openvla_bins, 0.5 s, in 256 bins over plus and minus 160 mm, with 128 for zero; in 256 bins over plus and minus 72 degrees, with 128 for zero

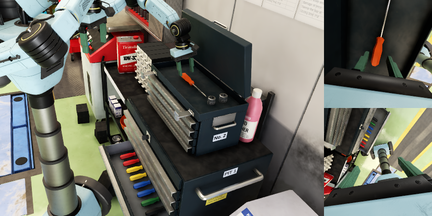R -247 -235 1020, -6 83 56, -35 50 -79, 110. L 114 -173 1309, 16 83 53, -90 34 -25, 50. Camera 1825, 6 -83 -56

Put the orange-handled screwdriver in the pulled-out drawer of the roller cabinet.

128 128 128 128 128 128 255 133 147 141 128 128 128 93
